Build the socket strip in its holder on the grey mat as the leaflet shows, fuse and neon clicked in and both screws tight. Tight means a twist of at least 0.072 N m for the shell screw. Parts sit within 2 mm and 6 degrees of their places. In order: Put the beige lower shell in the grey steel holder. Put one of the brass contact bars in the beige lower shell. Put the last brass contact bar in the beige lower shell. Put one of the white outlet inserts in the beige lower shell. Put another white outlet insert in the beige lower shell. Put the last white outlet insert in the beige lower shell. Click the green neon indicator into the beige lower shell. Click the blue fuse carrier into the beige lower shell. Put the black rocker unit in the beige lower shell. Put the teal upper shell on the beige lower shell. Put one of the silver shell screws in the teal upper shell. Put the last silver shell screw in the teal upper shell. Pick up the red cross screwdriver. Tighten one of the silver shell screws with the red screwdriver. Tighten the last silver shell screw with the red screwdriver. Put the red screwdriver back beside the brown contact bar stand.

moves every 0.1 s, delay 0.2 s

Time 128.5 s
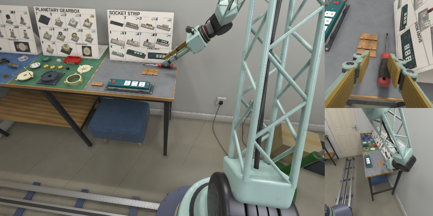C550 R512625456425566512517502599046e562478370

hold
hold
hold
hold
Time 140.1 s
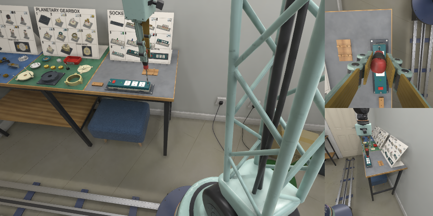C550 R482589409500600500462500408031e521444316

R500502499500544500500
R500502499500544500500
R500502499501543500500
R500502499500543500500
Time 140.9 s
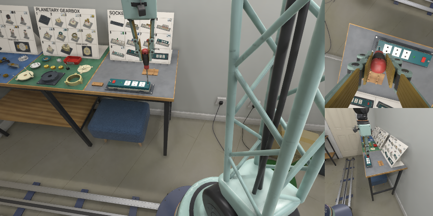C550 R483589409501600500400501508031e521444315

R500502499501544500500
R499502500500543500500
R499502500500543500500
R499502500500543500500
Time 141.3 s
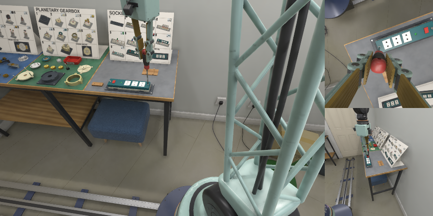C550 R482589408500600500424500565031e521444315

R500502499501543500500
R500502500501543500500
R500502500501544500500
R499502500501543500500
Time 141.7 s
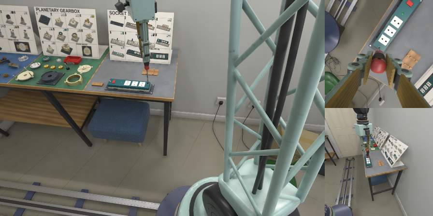C550 R482589408501600500476500597031e521444315

R499502500501543500500
R500502500501543500500
R500502501500543501500
R500502500501541501500
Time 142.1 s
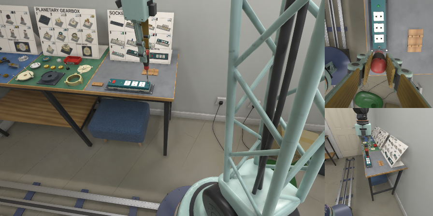C550 R482589408501600500538500593031e521444315

R500502500500526500500
R500502500501510500500
R500502500
hold
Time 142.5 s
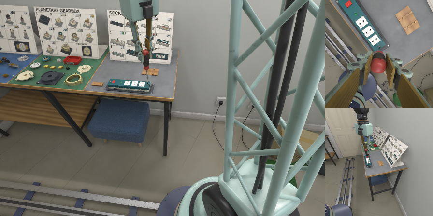C550 R482589409500600500579500561031e521444316

hold
R500498500500498500500
R500495500500494500500
R500495499500480500500
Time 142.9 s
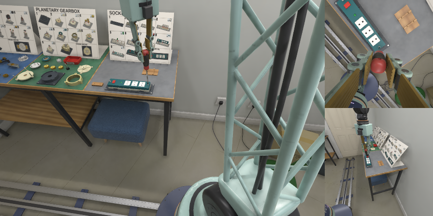C550 R482589409500600500580500560031e521444315

R500497499501466500500
R500500499500459500500
R500500499500458500500
R501500500499457500500
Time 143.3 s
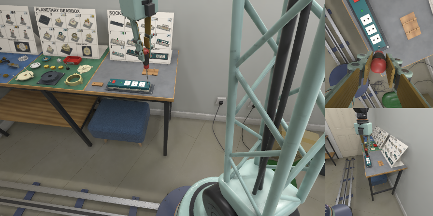C550 R482588408500600500561500579031e522444314

R501499500500457500500
R501500500500458500500
R500500499500458500500
R500500500500459500500
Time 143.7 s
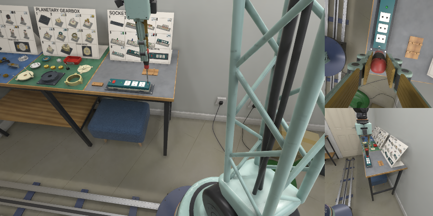C550 R482588408500600500503500600031e522444314

R501500500500459500500
R501500500500459500500
R501500500500460500500
R500500500500460499500
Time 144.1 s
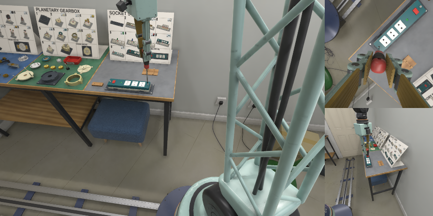C550 R482588408500600500445500583031e522444314

R500500500500459499500
R500500501500459499500
R501499501500458500500
R501499501500457500500
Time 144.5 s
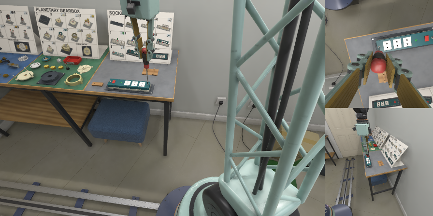C550 R482588408500600500407500538031e522444314

R501500500500457500500
R500500500500458500500
R500500501500458500500
R500499501500457500500
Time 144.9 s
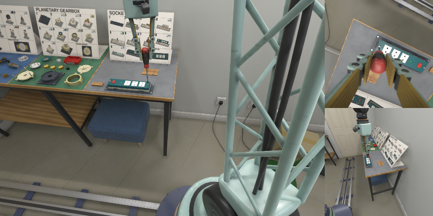C550 R483588409500600500403500477031e522444314

R499500501500457500500
R499500500500458500500
R499500500500457499500
R500500500500457500500
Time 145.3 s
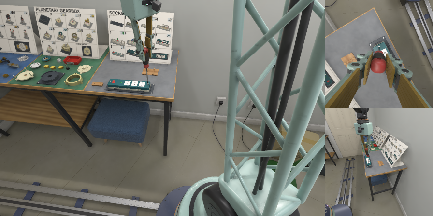C550 R483588409500600500435500424031e522444314

R500500501500457500500
R500499501500458500500
R499499500500458500500
R499500500500457500500
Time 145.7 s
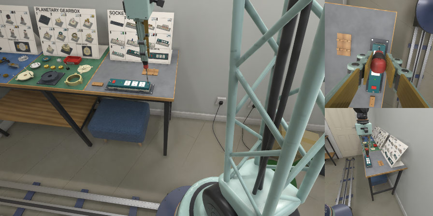C550 R483588409500600500492500400031e522444315

R499500500500458500500
R499500500500470500500
R500499500500486500500
hold
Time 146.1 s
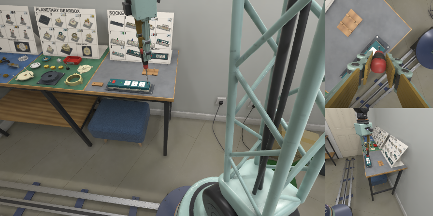C550 R482588409500600500552500414031e522444315

hold
R500504500
R500507500500501500500
R500506500500507500500
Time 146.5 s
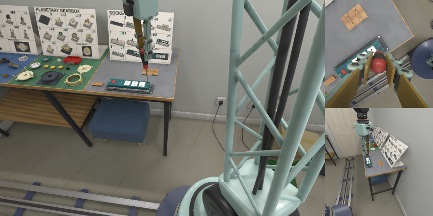C550 R482588409500600500562500421031e522444315

R500502500500516500500
R501502500500528500500
R501502500500537500500
R501502500500542500500
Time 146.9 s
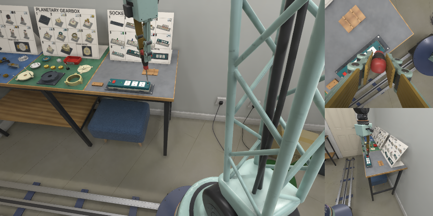C550 R482589409500600500553500415031e521444316

R500502500500543500500
R500502500500542500500
R501502499500542500500
R501502499500542500500
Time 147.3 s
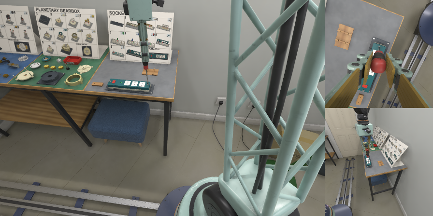C550 R482589409500600500499500400031e521444316

R501502499500543500500
R500502499500543500500
R500502499500542500500
R500502499500542500500
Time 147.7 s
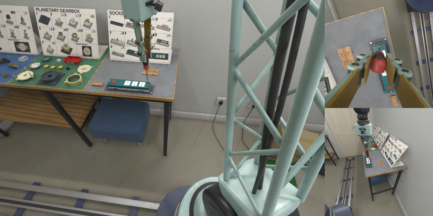C550 R483589409500600500441500419031e522444316

R500502499500542500500
R500502499500542500500
R500502499500543500500
R500502499500543500500
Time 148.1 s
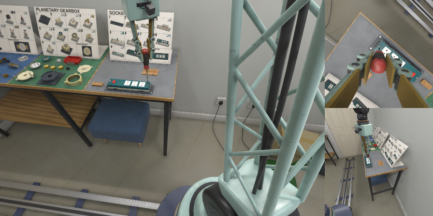C550 R483589409500600500406500467031e522444315

R500502499500542500500
R500502499500542500500
R500502499500542500500
R499502499500543500500
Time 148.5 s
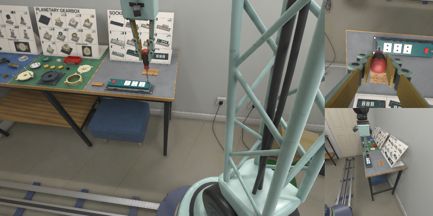C550 R483589409500600500404500528031e522444315

R499502500500543500500
R499502500500543500500
R500502500500542501500
R500502500501542501500
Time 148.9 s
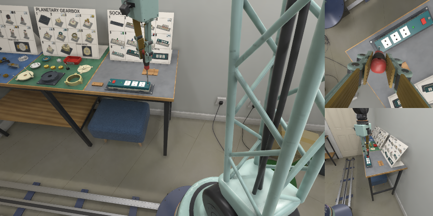C550 R482589408501600500438500578031e521444315

R500502500500542501500
R499502500500543500500
R499502500500543500500
R499502500501542500500
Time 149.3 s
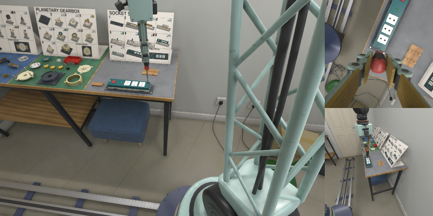C550 R482589408500600500494500600031e521444315

R500502500500542501500
R500502501500542501500
R500502501500540501500
R500502500501526500500
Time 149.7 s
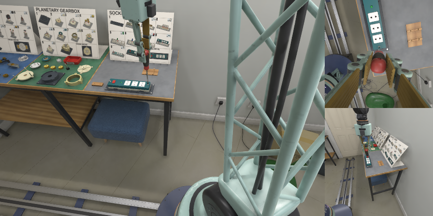C550 R482589408501600500553500585031e521444315

R500502500501510500500
R500502500
hold
hold
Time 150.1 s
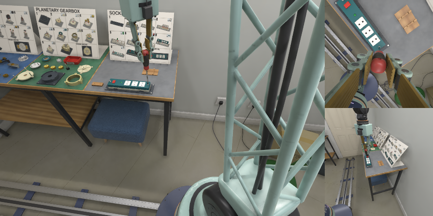C550 R482589409500600500580500560031e521444316

R500498499501498500500
R500495500500494500500
R500495500500480500500
R501498500500466500500
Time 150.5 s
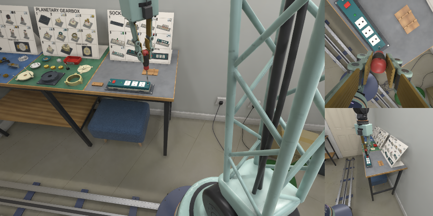C550 R482589408500600500580500560031e521444315

R501500499500459500500
R501499499500458500500
R500499500500458500500
R500500500499457500500
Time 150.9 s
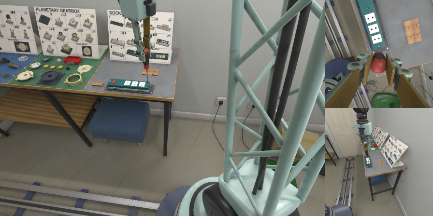C550 R482588408500600500548500588031e522444314

R500500500499458500500
R501500500500459500500
R501500500500460500500
R501500500500460500500
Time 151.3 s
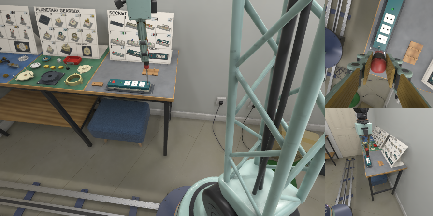C550 R482588408500600500488500599031e522444314

R501500500500459500500
R501499500500459500500
R500500500500460500500
R500500500500460500500
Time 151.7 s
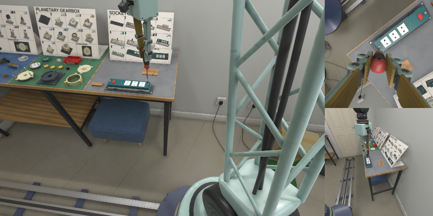C550 R482588408500600500434500575031e522444314

R500500500500459500500
R501500501500458500500
R500500501500457500500
R500500501500457500500
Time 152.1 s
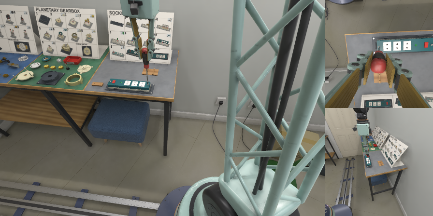C550 R483588408500600500403500525031e522444314

R500499500500458499500
R500500501500458499500
R500500501500457500500
R500500501500457500500
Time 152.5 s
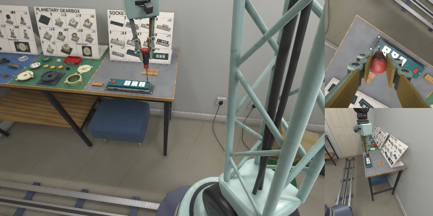C550 R483588409500600500407500463031e522444315

R500499500500458500500
R499499500500457500500
R499500501500457500500
R499500501500457500500
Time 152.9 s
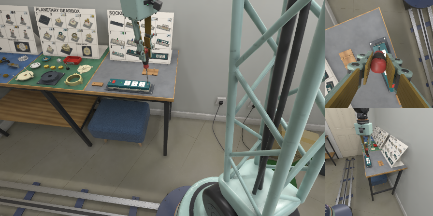C550 R483588409500600500446500416031e522444315

R500500500500458500500
R500499500500458500500
R499500500500457500500
R499500500500457500500
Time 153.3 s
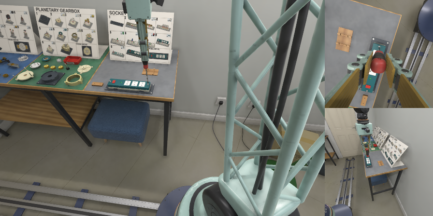C550 R482588409501600500506500400031e522444315

R499500500500468500500
R500499500
R500500500500497500500
hold
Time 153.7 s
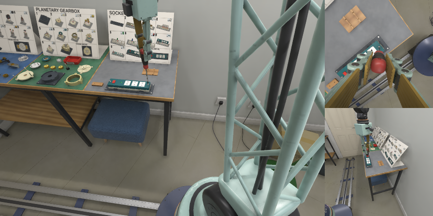C550 R482588409501600500560500420031e521444315

hold
R500502500
R501505500
R501506500500504501500
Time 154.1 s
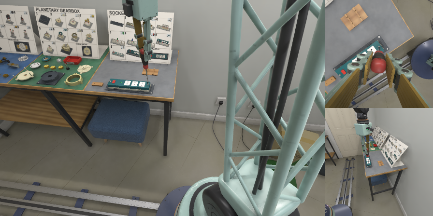C550 R482588409500600500562500421031e521444315

R501503500500512501500
R500502500500523500500
R500502500500534499500
R500502500500540500500
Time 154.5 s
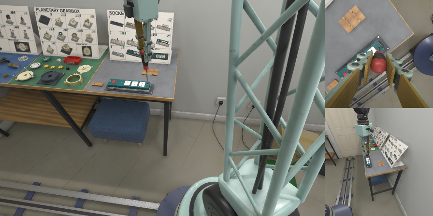C550 R482590409500600500552500415031e522444316

R501502500500542501500
R501502500500542500500
R500502499500542500500
R500502499500542500500
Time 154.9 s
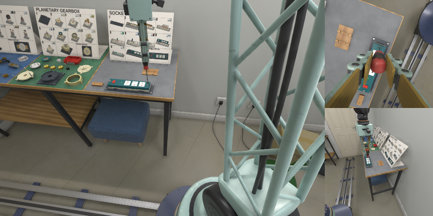C550 R483590409500600500497500400031e521444316

R500502499500543500500
R500502499500542500500
R500502499500542500500
R500502499500542500500
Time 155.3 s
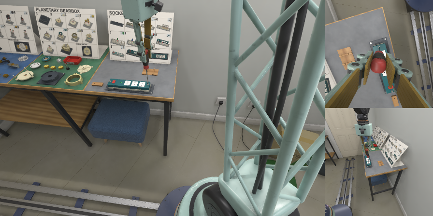C550 R483590409500600500440500420031e522444316

R500502500500543500500
R500502499500543500500
R500502499501542500500
R500502499500542500500
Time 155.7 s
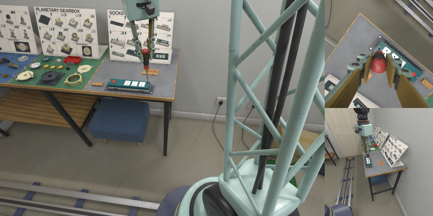C550 R483590409500600500405500469031e521444316

R500502499500542500500
R500502499500543500500
R499502499501543500500
R499502500500542500500
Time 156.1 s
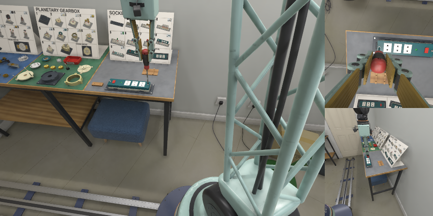C550 R483590408500600500404500529031e522444315

R499502500500542500500
R500502500500542500500
R499502499500542500500
R499502500500542500500
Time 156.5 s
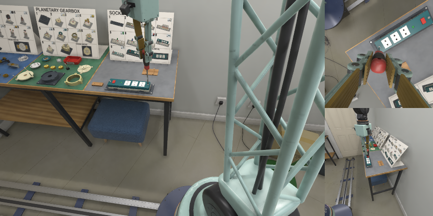C550 R482590408500600500439500579031e521444315

R499502500500542500500
R500502500500543500500
R500502500500543500500
R500502500500542500500
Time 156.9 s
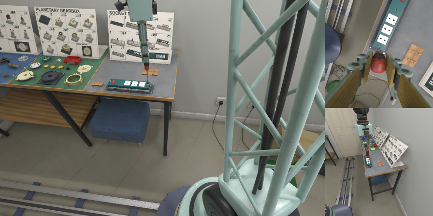C550 R482590408500600500495500600031e521444315

R499502500500542500500
R499502500500542500500
R499502500500542500500
R500502500500532500500
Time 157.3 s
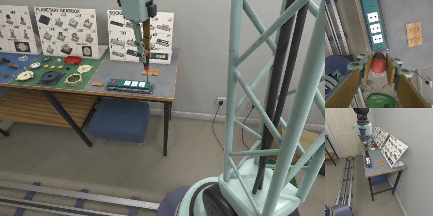C550 R482590409500600500554500584031e521444315

R500502500500516500500
hold
hold
hold
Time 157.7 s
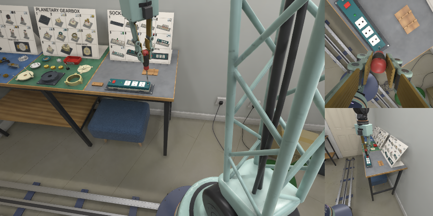C550 R482590409500600500580500560031e521444316

R500498500500498500500
R500495500500493500500
R500495499500480500500
R501498499500466500500
R501500499500459500500
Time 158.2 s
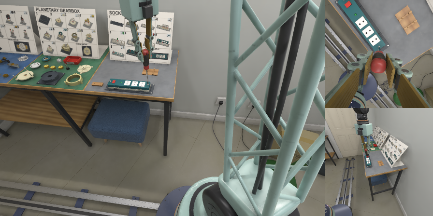C550 R482589409500600500578500563031e521444315

R501500499500457500500
R500499499500458500500
R500499500500458500500
R501500500499459500500
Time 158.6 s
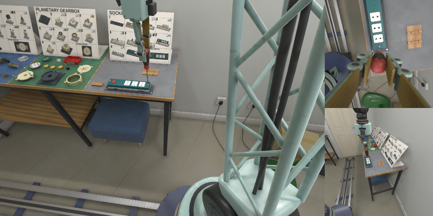C550 R482588408500600500533500594031e522444314

R501500500499459500500
R501500500500459500500
R501500500500459500500
R501500500500459500500
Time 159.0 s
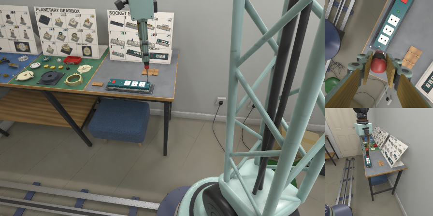C550 R482588408500600500473500596031e522444314

R501500500500460500500
R500499500500460500500
R500500501500459500500
R500500501500459500500
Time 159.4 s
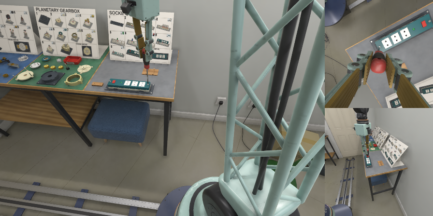C550 R483588408500600500423500564031e522444314

R501500500500459500500
R501499500500459500500
R500500501500458500500
R500500501500458500500
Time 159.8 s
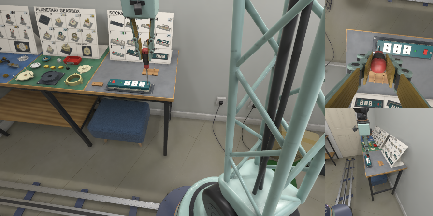C550 R483588408500600500400500510031e522444315

R500500501500458500500
R500499501500457500500
R500500501500457500500
R500500501500458500500
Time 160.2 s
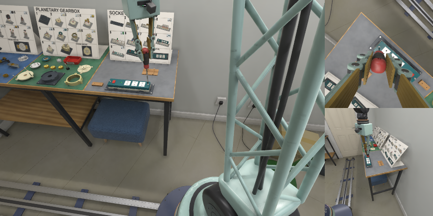C550 R483588409500600500413500450031e522444315

R500500501501458500500
R499499500501457500500
R499499500500457500500
R499500500500458500500
